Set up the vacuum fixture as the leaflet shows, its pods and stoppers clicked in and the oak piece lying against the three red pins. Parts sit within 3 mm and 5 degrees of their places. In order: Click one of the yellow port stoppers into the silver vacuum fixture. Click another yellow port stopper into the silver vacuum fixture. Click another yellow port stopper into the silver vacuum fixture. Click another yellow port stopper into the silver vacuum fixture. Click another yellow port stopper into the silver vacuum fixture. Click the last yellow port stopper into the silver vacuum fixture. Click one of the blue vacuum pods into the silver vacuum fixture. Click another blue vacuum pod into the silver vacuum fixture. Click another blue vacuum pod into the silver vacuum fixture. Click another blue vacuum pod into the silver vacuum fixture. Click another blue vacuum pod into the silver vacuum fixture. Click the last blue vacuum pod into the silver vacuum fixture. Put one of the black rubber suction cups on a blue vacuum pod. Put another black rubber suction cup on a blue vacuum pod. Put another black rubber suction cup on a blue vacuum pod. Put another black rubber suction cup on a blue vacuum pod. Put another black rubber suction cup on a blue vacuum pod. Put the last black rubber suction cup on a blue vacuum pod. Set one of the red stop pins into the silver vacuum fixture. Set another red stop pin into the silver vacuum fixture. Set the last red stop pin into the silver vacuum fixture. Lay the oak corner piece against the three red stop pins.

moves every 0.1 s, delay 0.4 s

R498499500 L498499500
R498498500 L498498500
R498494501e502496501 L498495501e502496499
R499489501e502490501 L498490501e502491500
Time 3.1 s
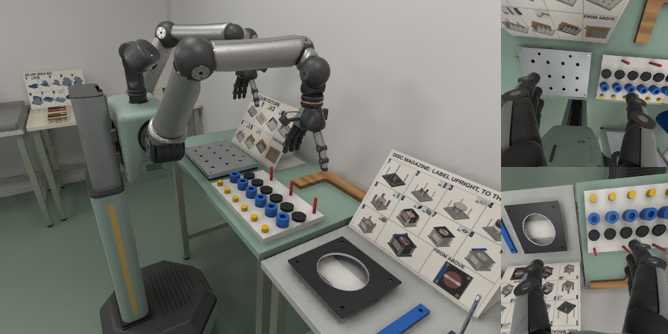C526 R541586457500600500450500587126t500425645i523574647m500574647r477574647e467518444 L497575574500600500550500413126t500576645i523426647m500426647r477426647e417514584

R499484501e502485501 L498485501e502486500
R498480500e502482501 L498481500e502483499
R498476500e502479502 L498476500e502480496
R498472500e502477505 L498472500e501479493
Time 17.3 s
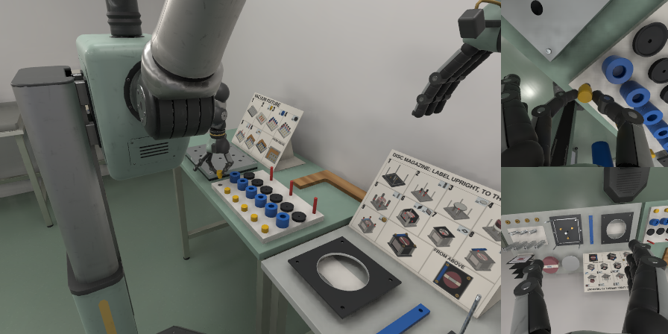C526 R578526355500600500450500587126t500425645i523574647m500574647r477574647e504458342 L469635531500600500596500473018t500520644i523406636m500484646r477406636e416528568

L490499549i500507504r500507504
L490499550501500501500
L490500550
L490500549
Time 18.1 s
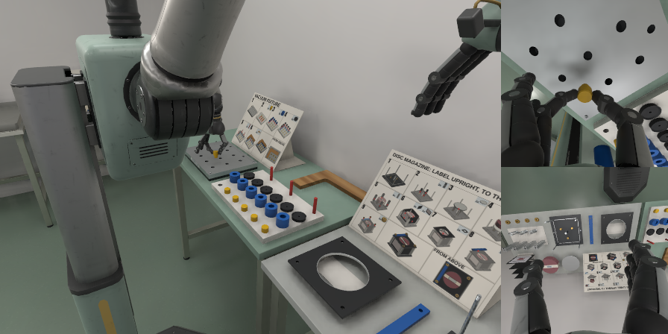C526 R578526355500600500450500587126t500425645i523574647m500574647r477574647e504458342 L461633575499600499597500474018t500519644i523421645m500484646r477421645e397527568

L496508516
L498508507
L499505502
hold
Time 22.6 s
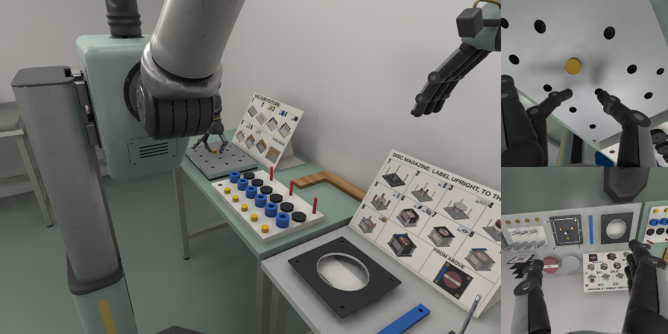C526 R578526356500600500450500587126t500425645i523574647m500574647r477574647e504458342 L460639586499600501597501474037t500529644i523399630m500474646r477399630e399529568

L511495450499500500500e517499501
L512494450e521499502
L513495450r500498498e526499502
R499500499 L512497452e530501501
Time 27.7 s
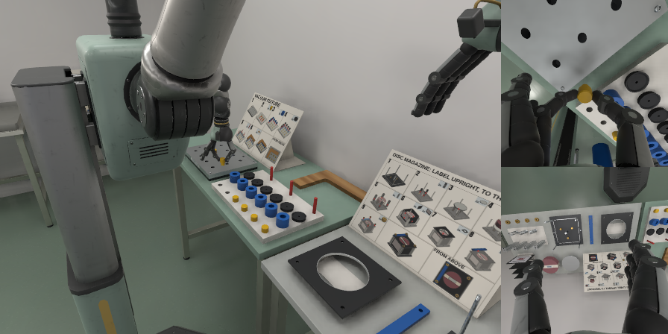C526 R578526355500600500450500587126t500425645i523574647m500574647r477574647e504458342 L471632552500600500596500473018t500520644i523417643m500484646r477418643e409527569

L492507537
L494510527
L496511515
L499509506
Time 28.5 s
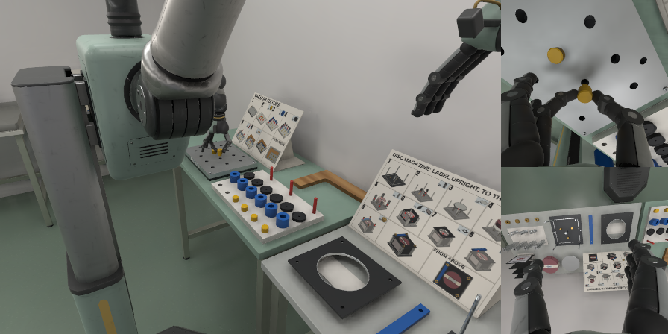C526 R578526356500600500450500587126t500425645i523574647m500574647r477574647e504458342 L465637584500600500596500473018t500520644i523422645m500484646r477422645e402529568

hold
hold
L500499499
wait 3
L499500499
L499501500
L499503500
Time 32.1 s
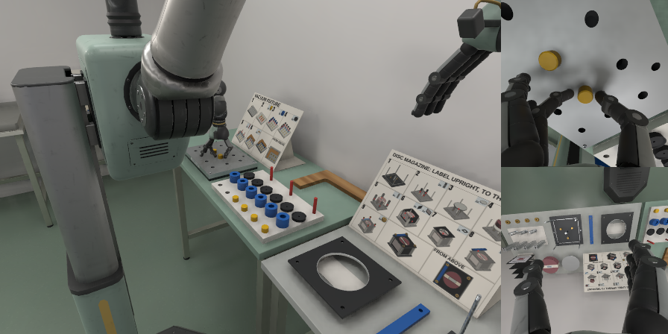C526 R578526356500600500450500587126t500425645i523574647m500574647r477574647e504458342 L465643585500600500596501474034t500527644i523411640m500475646r477413640e405531568

L512495450i500496496
L512496449i500496497
L511497450e522499501
L511496451e526498500
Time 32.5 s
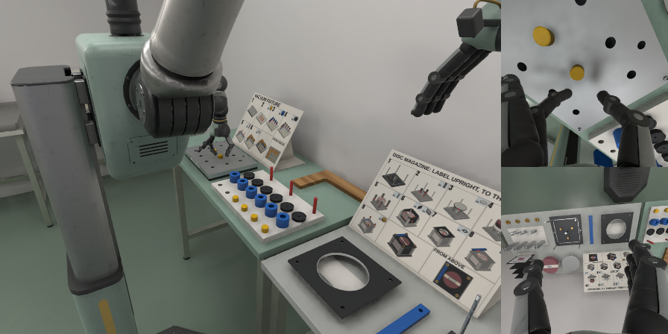C526 R578526355500600500450500587126t500425645i523574647m500574647r477574647e504458341 L467637575500600501596500474038t500529645i523402634m500473647r477400631e404528568

L512496451e530499499
L512496452e532501498
L512496451e536501496
L511496452e538501494
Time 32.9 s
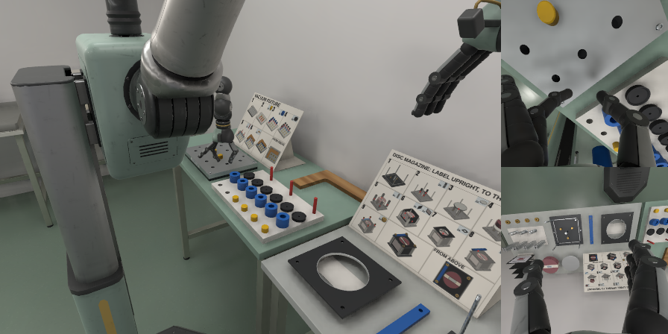C526 R578526355500600500450500587126t500425645i523574647m500574647r477574647e504458341 L473636553500600501596501474036t500528645i523399631m500474647r477398629e410529569

L511497450e541504491
L511499450e543505488
Re502501502 L511502451e545505484
L511505452499500499500e545508480
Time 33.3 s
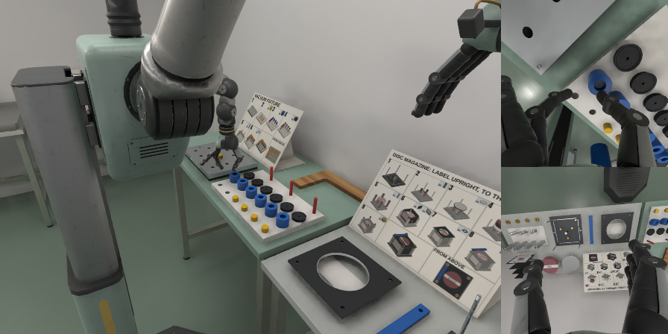C526 R578526355500600500450500587126t500425645i523574647m500574647r477574647e504458342 L478634532500600501596501474036t500528645i523398629m500474647r477398629e424529567

L508509461
L507510471
L503514483
L500512493
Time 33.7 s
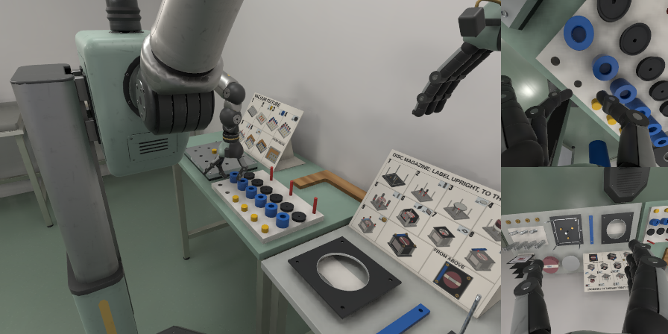C526 R578526355500600500450500587126t500425645i523574647m500574647r477574647e504457341 L484634510500600501596500474036t500528645i523397629m500474647r477398629e444530562

L498507498
L499502500
hold
hold
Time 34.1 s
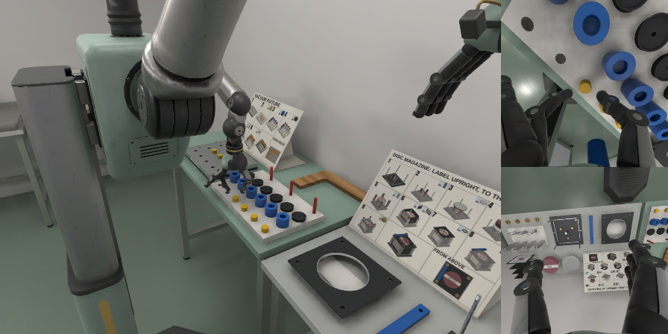C526 R579526355500600500450500587126t500425645i523574647m500574647r477574647e504458341 L487638497500600500596500474036t500528645i523397629m500474647r477398629e456535555

hold
hold
L498499501
hold
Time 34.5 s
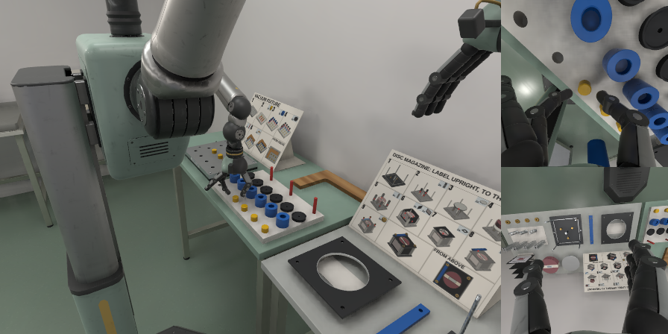C526 R578526355500600500450500587126t500425645i523574647m500574647r477574647e504458341 L487641496500600500596500474036t500528645i523397629m500474647r477398629e456537554

L498500501
hold
hold
hold
L499505500
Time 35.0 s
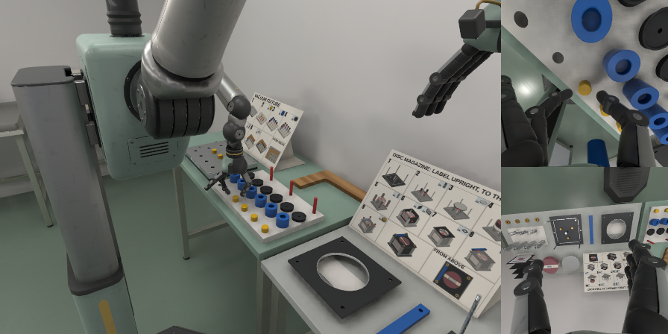C526 R578526355500600500450500587126t500425645i523574647m500574647r477574647e504458341 L487641496500600500596500474036t500528645i523397629m500474647r477398629e456537555

L499511500
L499511500
L499508500t500498500m500502500
L499504500t500495500m500505500
L498502500
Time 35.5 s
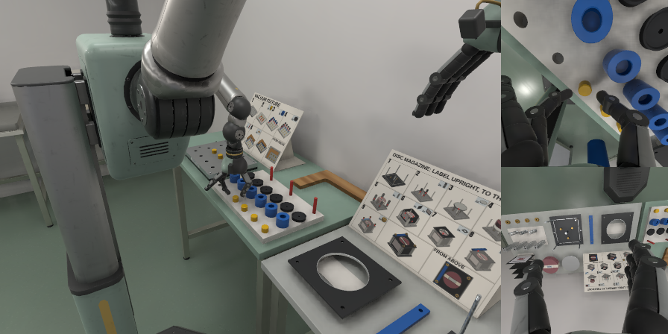C526 R578526355500600500450500587126t500425645i523574647m500574647r477574647e504458341 L487642496500600500596500474036t500528645i523397629m500474647r477398629e456537555

Lt500495500m500505500
Lt500495500m500505500
Lt500495500m500505500
Lt500495500m500505500
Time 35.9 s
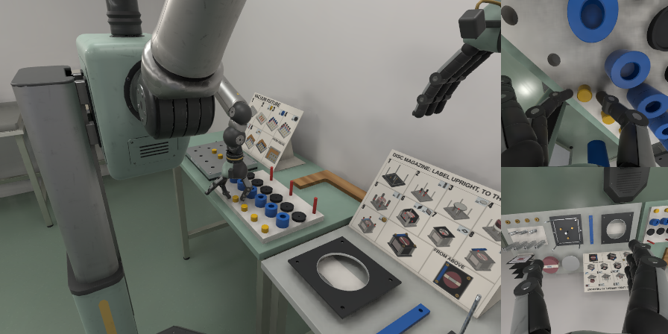C526 R578526355500600500450500587126t500425645i523574647m500574647r477574647e504458341 L487645496500600500596500474033t500526645i523397629m500476647r477398629e456540554

Lt500499500m500502500
L499498500t500495498i500502502m500510496r500502502
L499493501t500489495i500506505m500518492r500505505
L499487501t500485494m500522490r500506505
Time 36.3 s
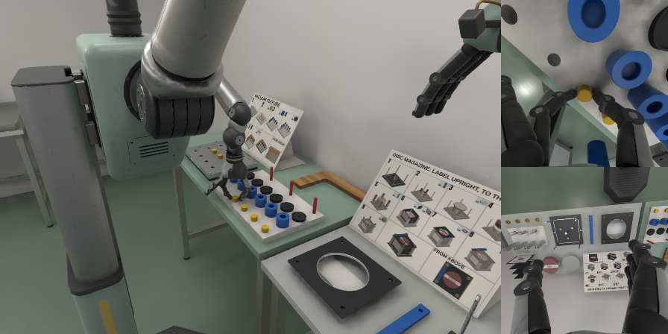C526 R578526355500600500450500587126t500425645i523574647m500574647r477574647e504458341 L487646496500600500596500474021t500521645i523397629m500481647r477398629e456540554

L498479505i500506505r500507505
L497473511i500506505m500522491r500506505
L495474525i500506505r500507505
L492480539i500507505r500507504e466480518
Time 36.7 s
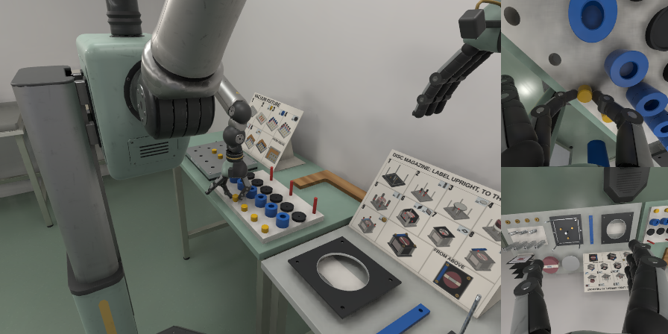C526 R578526355500600500450500587126t500425645i523574647m500574647r477574647e504458341 L487644496500600500596500474018t500519644i523401632m500483646r477401632e456539554

L489487548
L488492551
L488496551
L489498550i500502501r500495497
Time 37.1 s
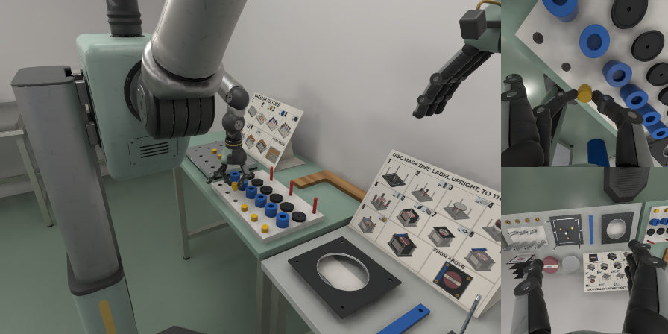C526 R578526355500600500450500587126t500425645i523574647m500574647r477574647e504458341 L486635502500600500596500474018t500519644i523406637m500483646r477406637e450533558

L490498550501499501500
L490498552i500502501
L490500552i500503502e473496503
L490502550
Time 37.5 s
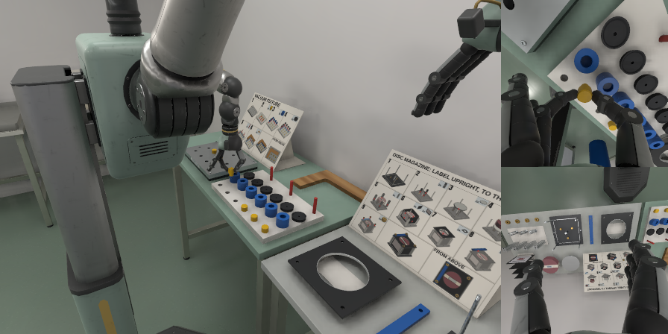C526 R578526355500600500450500587126t500425645i523574647m500574647r477574647e504458341 L482631523500600500596499474018t500519644i523411640m500483646r477417644e431528566

L491504549
L491506546
L493509537i500499499
L495512526
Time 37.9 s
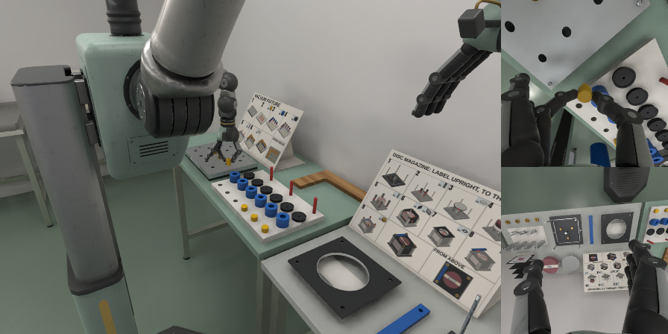C526 R578526355500600500450500587126t500425645i523574647m500574647r477574647e504458341 L477631548499600500597501474018t500519644i523414642m500483646r477412641e416527568

L496512515t500488496i500500499m500518493
L498510506t500493498i500502501m500511496
Lt500492497i500504502m500513495
L499501500i500505502
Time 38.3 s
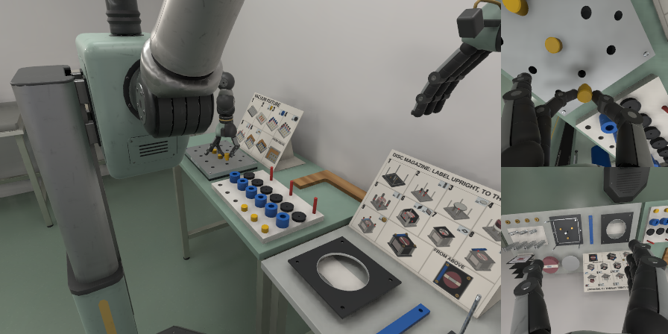C526 R578526356500600500450500587126t500425645i523574647m500574647r477574647e504458341 L474634567499600500597501474018t500519644i523416643m500483646r477412641e410527569

Li500503501
Li500503501
hold
hold
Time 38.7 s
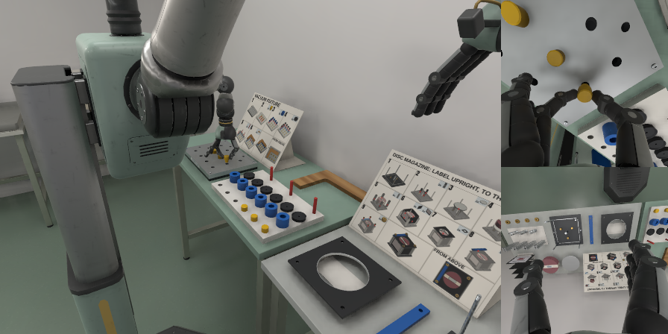C526 R578526355500600500450500587126t500425645i523574647m500574647r477574647e504458341 L474638570499600500597501474019t500520645i523418643m500483646r477412641e410529569

L500499498
hold
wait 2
L499500499
L499501499
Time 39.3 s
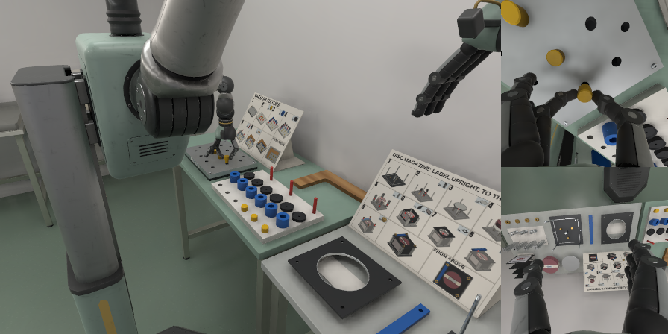C526 R578526355500600500450500587126t500425645i523574647m500574647r477574647e504458341 L474638570499600500597501474019t500520644i523422645m500483646r477412641e410529569

L499503499
L499504499
L499505500
L499505500
L499505500
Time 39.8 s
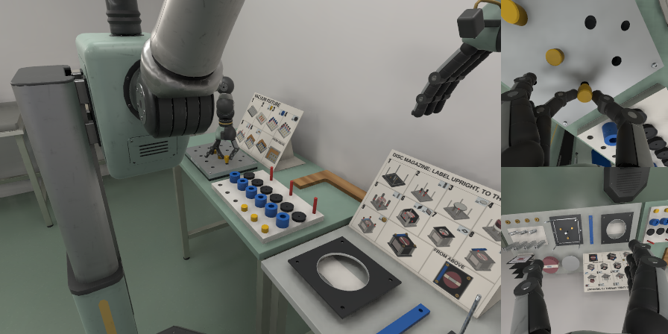C526 R578526355500600500450500587126t500425645i523574647m500574647r477574647e504458341 L474638569499600500597501474019t500520644i523422645m500483646r477412641e410529569

L499505500
L499505500
L499505499
L499505499
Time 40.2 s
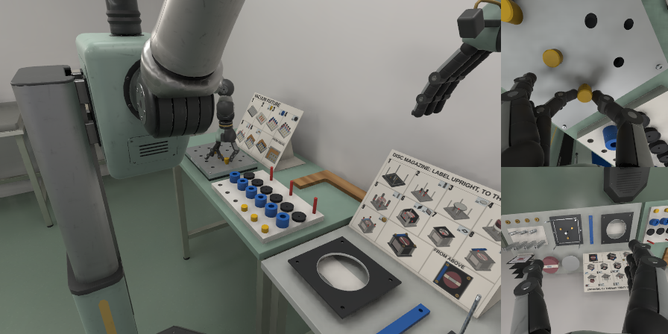C526 R578526355500600500450500587126t500425645i523574647m500574647r477574647e504458341 L474641569499600500597501474019t500520644i523422645m500483646r477412641e411530569

L499505499
L499505500t500490497m500515495
L498505500t500489497m500517494
Lt500488496m500520493
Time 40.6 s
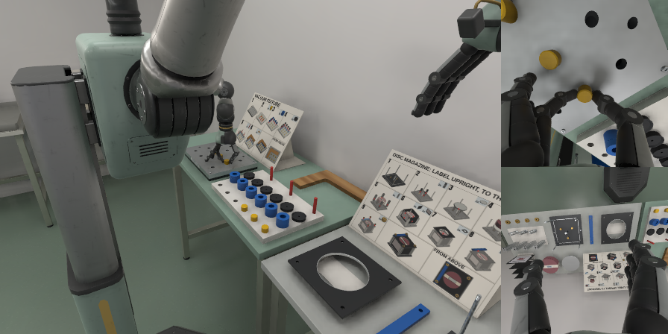C526 R578526355500600500450500587126t500425645i523574647m500574647r477574647e504458341 L474643570499600500597501474018t500519644i523422645m500483646r477412641e412531569

Lt500486495m500522491
hold
L498503500t500493498m500511497
L498501500t500501500m500500501
L498500500
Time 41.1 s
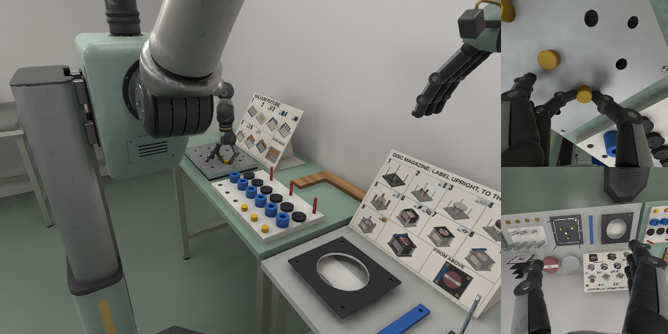C526 R578526355500600500450500587126t500425645i523574647m500574647r477574647e504458341 L474644569500600501597500474018t500519644i523422645m500483646r477412641e412532568

Lt500501500m500499500
hold
Lt500501500m500499499
Lt500505500i500498499m500495500
Lt500508500i500488494m500493500r500493495
L499496499t500508501i500486492r500491493
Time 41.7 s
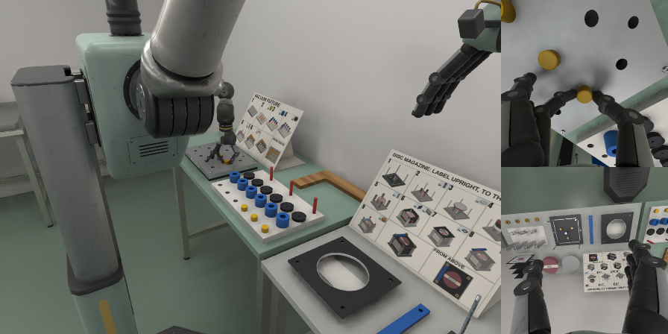C526 R578526355500600500450500587126t500425645i523574647m500574647r477574647e504458341 L474644569500600500597501474021t500520644i523422645m500481647r477412641e412532569

L499490499t500508501i500486492r500494495
L501484493t500503501i500487491r500496497e501491501
L504481482t500499500i500490492
L507482470t500498500r500489491
L510487459i500497497r500492493
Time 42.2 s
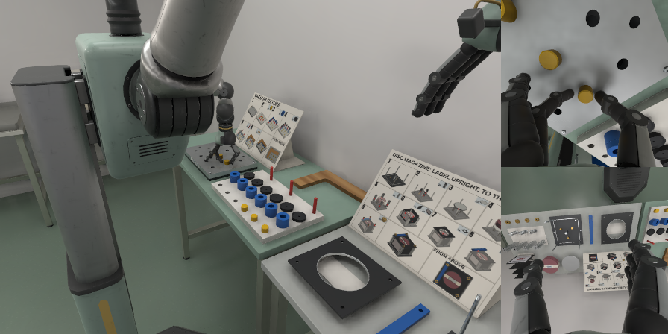C526 R578526355500600500450500587126t500425645i523574647m500574647r477574647e504458341 L473643569499600500597501474033t500526644i523412640m500475646r477407638e411532569

L512492452i500496496r500496496
L512496449i500496496r500498498
L511498451
L511499451e533500496
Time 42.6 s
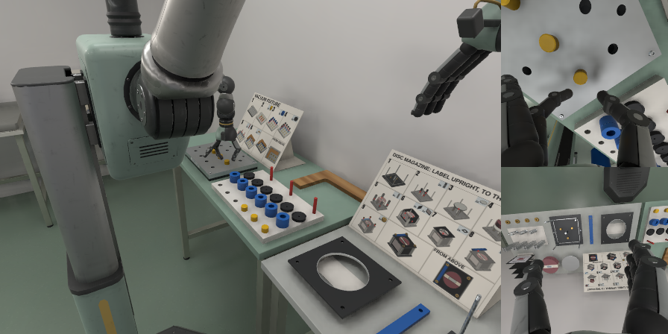C526 R578526355500600500450500587126t500425645i523574647m500574647r477574647e504458341 L475636562500600500597500475037t500529645i523401632m500474646r477403634e412528569

L512499451e537500493
L512500450e540502491
L512500450
L511501450
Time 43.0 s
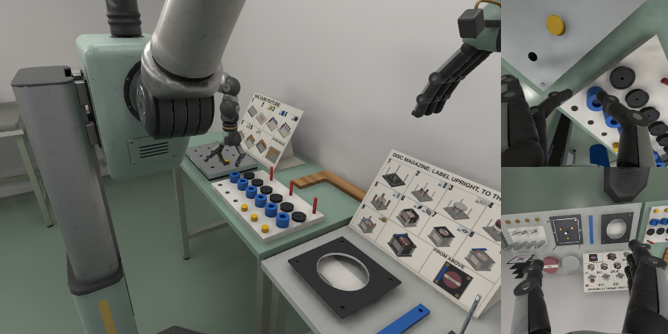C526 R578526355500600500450500587126t500425645i523574647m500574647r477574647e504458341 L481634541499600501597501474036t500528645i523401633m500474646r477398630e422529568

L511501449i500496496
L511501451
L511501451499501499500
L511502452e540506473
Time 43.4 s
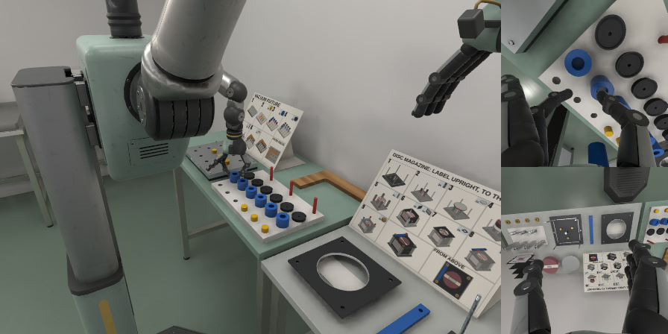C526 R578526355500600500450500587126t500425645i523574647m500574647r477574647e504458342 L486634520499600501597501475036t500528645i523402633m500474646r477398629e438530564

L509504457i500496496
L507507464
L504510476
L502511488
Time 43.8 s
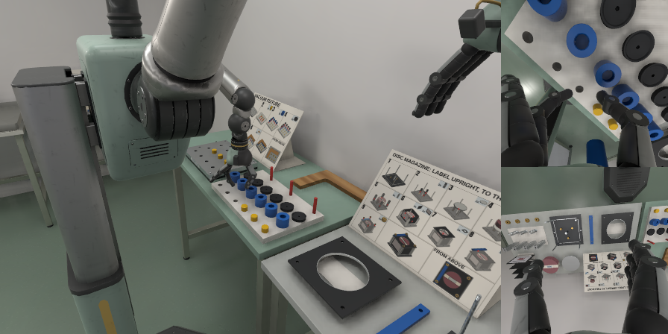C526 R578526355500600500450500587126t500425645i523574647m500574647r477574647e504458342 L492635498500600500597500474036t500528645i523402633m500474646r477398629e457533555

L500509496i500494494
hold
Li500496496
Li500496496
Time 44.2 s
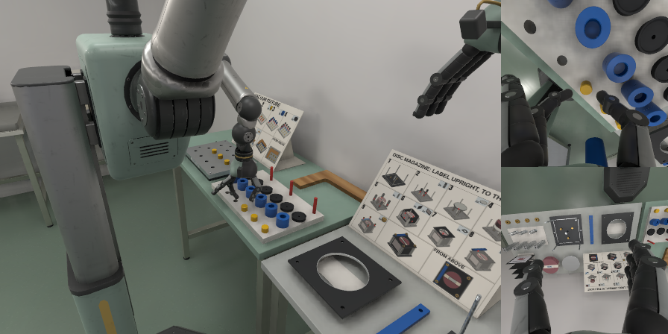C526 R579526355500600500450500587126t500425645i523574647m500574647r477574647e504458341 L495638482500600500596500474036t500528645i523402633m500474646r477398629e470537544

hold
Li500496496
L499500501
L498500502
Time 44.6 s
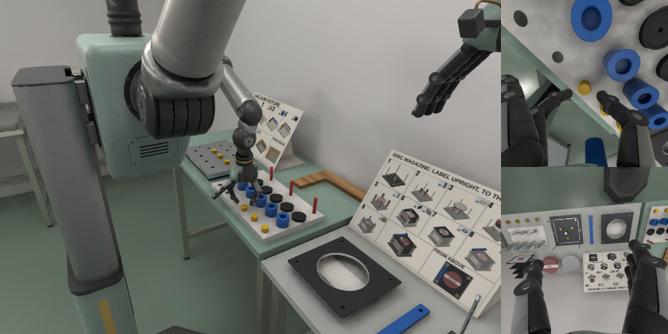C526 R578526355500600500450500587126t500425645i523574647m500574647r477574647e504458341 L496641481500600500596500474036t500528645i523401632m500474646r477398629e471539543

hold
Li500496496
hold
hold
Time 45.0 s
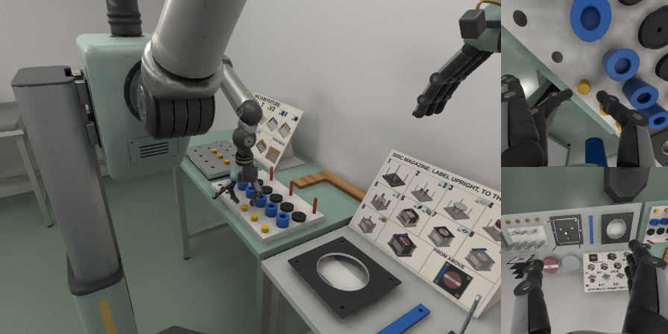C526 R578526355500600500450500587126t500425645i523574647m500574647r477574647e504458341 L496641481500600500596500474036t500528645i523402633m500474646r477398629e471539543

L499505500
L499511500i500496496
L498512500
L498508500t500498500i500495496m500501500
L499504500t500495500m500504500
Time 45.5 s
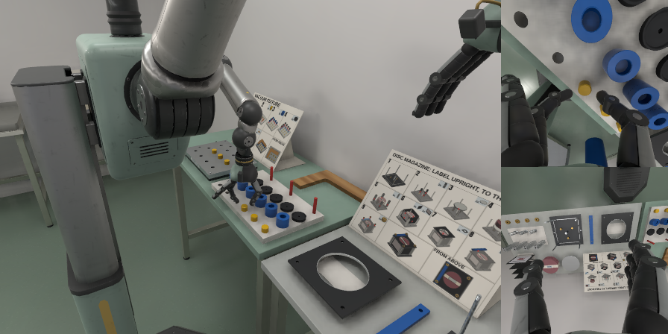C526 R578526355500600500450500587126t500425645i523574647m500574647r477574647e504458341 L495641481500600500596500474036t500528645i523402633m500474646r477398629e470539543

L499501500t500495500
Lt500495500m500504500
Lt500495500m500504500
Lt500495500m500504500
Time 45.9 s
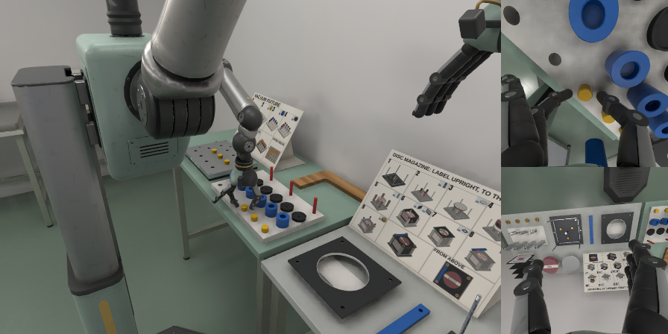C526 R578526355500600500450500587126t500425645i523574647m500574647r477574647e504458341 L495645481500600500596500474036t500528645i523402633m500474646r477398629e470542543

Lt500495500m500504500
Lt500495500m500504500
L499499501t500497499m500504499
L499493501t500492497i500502501m500513496r500505504
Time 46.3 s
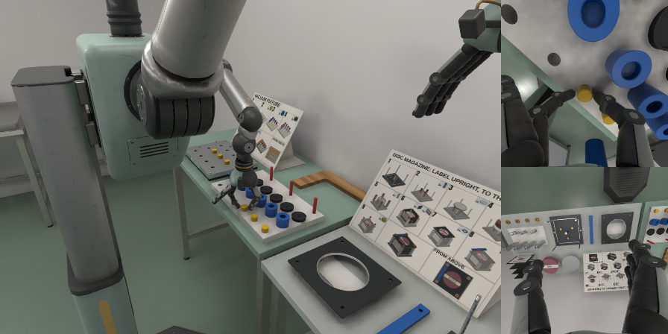C526 R578526355500600500450500587126t500425645i523574647m500574647r477574647e504458341 L495646481500600500596500474025t500522645i523398630m500479646r477398629e470542542

L498486501t500487494i500505504m500521491r500506505
L497479505t500486494i500507506m500522490r500506505
L493476511t500485494i500506504m500523490r500506505e495474508
L486482525i500504503r500506505e485470516
L479491538i500503502r500507505e469480527
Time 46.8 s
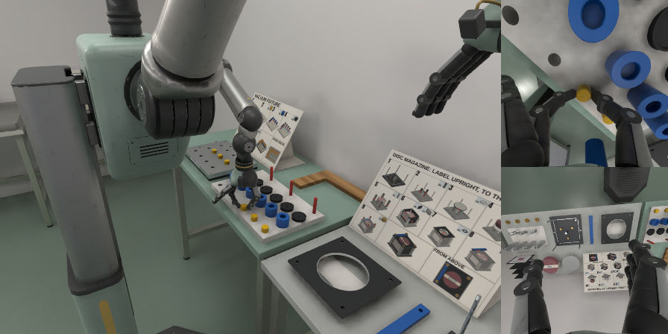C526 R578526355500600500450500587126t500425645i523574647m500574647r477574647e504458341 L495644481500600500596500474020t500518645i523399631m500481647r477398630e470541543

L475498545i500505503r500507504e458491531
L474500548i500503502r500505503e450499531
L475499548i500503502r500506503e447501528
Re502499501 L476500545t500488496i500504502m500519493r500507504
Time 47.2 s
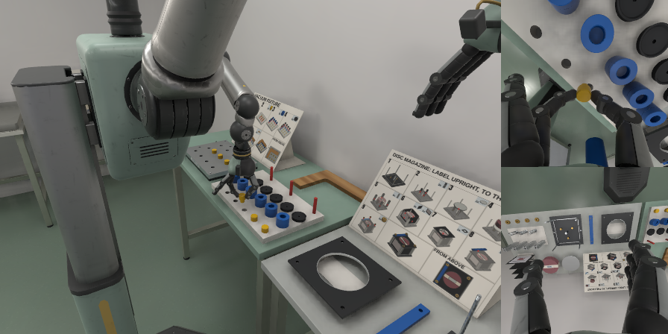C526 R578526355500600500450500587126t500425645i523574647m500574647r477574647e504458341 L493636487500600500596500474018t500518644i523408638m500482646r477406636e467532547

L476499544t500493498i500503501m500513496
L477499546t500494498i500502501m500510497r500505503
L476500547i500503502r500503501
L476499547i500505502
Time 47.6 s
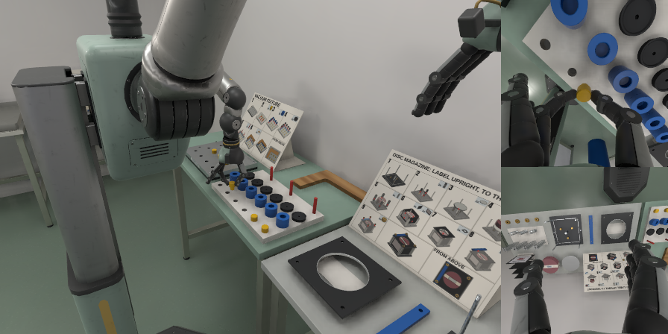C526 R578526355500600500450500587126t500425645i523574647m500574647r477574647e504459342 L482635507500600500597500474018t500518644i523412641m500482646r477413641e445530561

L475500548501499501500i500503501
L475500547m500511496r500501500
L477499545501500500500i500503501
L477499544
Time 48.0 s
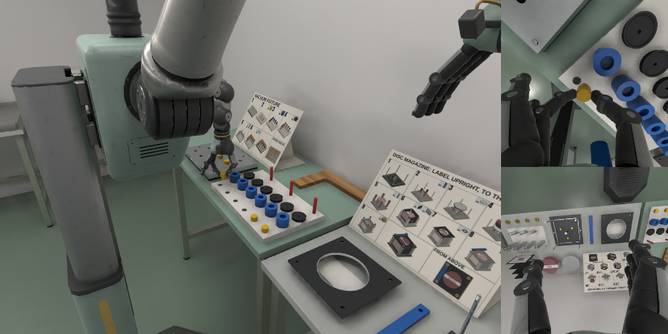C526 R578526355500600500450500587126t500425645i523574647m500574647r477574647e504458342 L473635527500600500596500474019t500518645i523416642m500481646r477420645e422528568

L477499545
L477499546
L476499547e477498496
L476499546
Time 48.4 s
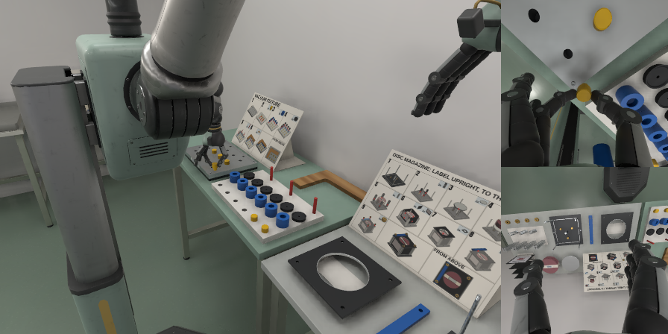C526 R578526356500600500450500587126t500425645i523574647m500574647r477574647e504458342 L462636548500600500597500474019t500518645i523420644m500481646r477422645e401528568

L478499544
L479500541
L481500536
L485502528
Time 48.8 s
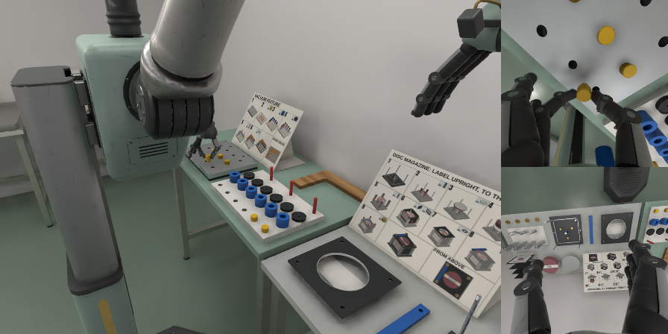C526 R578526355500600500450500587126t500425645i523574647m500574647r477574647e504458342 L452635568500600500597500474019t500518645i523422645m500481646r477422645e388529566

L491504517
L496505508
L498503502
L499501499
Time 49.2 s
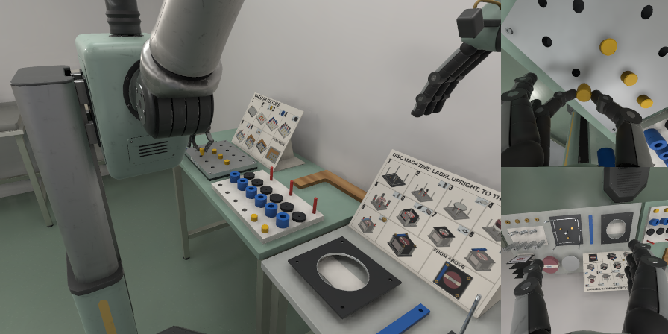C526 R578526356500600500450500587126t500425645i523574647m500574647r477574647e504458341 L444636585500600500597500474019t500518645i523422645m500481646r477422645e382529564

hold
hold
hold
hold
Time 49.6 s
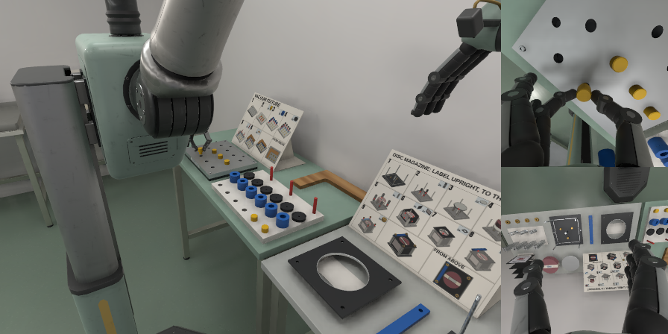C526 R578526356500600500450500587126t500425645i523574647m500574647r477574647e504458341 L441638592500600500597500474019t500518645i523422645m500481646r477422645e383530564

L500499499
L501498498
hold
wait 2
L499500498
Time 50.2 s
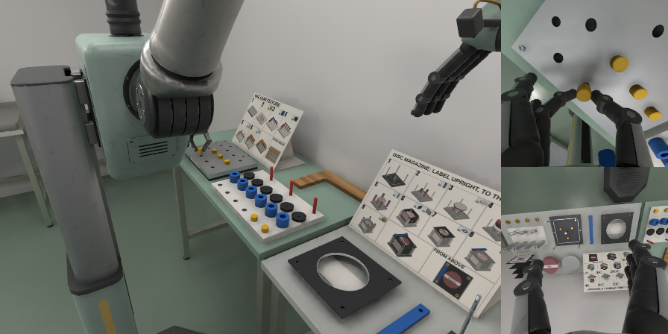C526 R578526356500600500450500587126t500425645i523574647m500574647r477574647e504458341 L441638592500600501597500474019t500518645i523422645m500481646r477422645e383530564

L499500497500500501500
L499501497
L500503498
L500504499
L499504499
